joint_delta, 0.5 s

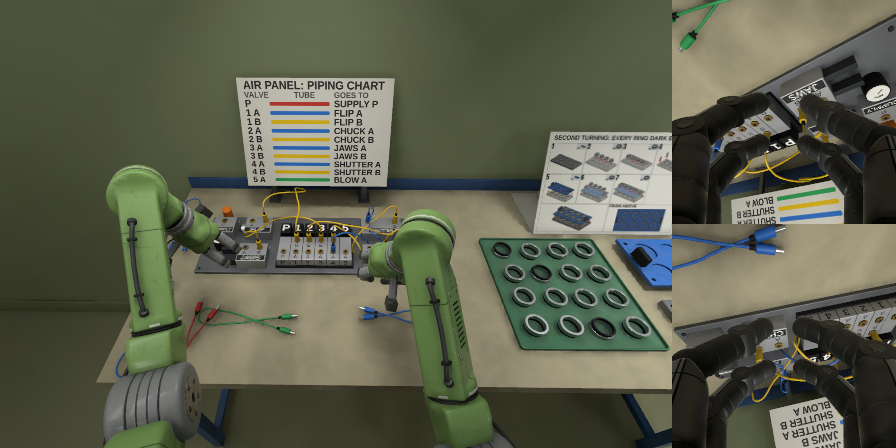R joints -12 -19 63 86 47 -127 -25, 531 -90 169, 45 14 -88, 7 98 19, 13, tips 19 -15 146, 18 14 146, -18 15 146, -18 -15 145. L joints 14 1 58 67 75 -144 -73, 578 253 180, 31 -21 -93, 57 82 0, 22, tips 18 19 146, 18 -19 147, -18 -19 146, -18 19 147. Torso joints 775. Base. Head 0 46. Camera 112 1 744, 70 0 -72, 0 -100 0

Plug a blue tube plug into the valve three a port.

R610499485465626578511505t500498501i500502501m500502501r500498501 L500500500500500500500499t500499500i500500500m500499500r500501500 B500500500
